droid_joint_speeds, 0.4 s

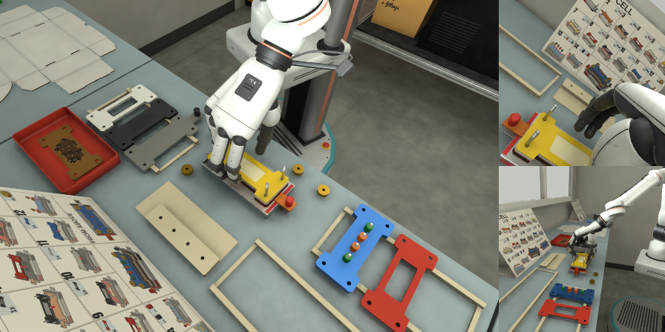R joints -57 9 114 -57 40 65, 440 450 72, 4 1 -100, 96 29 4, 64, tips 21 24 176, 34 109 178, 9 110 178, -14 57 91, -30 56 84. Torso joints 428. Base. Camera 632 753 561, -32 -48 -82, -85 53 2

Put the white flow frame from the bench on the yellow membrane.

[0.00, -0.12, -0.12, 0.16, 0.22, -0.32, 0.53, 0.000, 0.000, 0.000, 0.000, 0.000, 0.000, 0.000, 0.000, 0.000, 0.000, 0.000, 0.002, 0.000, 0.000, 0.000, 0.000, 0.000, 0.000, 0.000]
